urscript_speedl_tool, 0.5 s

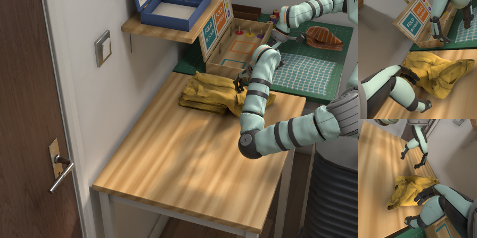R 320 1145 1780, 15 99 -5, -94 12 -31, 40, tips 13 13 105, 18 66 105, 3 66 105. L 226 1149 1637, 9 100 -3, 67 -8 -74, 50, tips 13 -8 104, 18 -71 105, 3 -71 105. Base. Camera 1268, -1 61 79, 100 1 0

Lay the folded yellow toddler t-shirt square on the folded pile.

speedl(in_tool([0.011, -0.013, 0.006, 0.01, 0.01, 0.02]), a=5) # right
rq_move(129) # right
set_thumb([0.000, 0.000, 0.000]) # right
set_index([0.000, 0.000, 0.000]) # right
set_middle([0.000, 0.000, 0.000]) # right
speedl(in_tool([0.006, 0.011, 0.005, -0.01, 0.00, 0.01]), a=5) # left
rq_move(97) # left
set_thumb([0.000, 0.000, 0.000]) # left
set_index([0.000, 0.000, 0.000]) # left
set_middle([0.000, 0.000, 0.000]) # left
set_base([0.000, 0.000, 0.000])
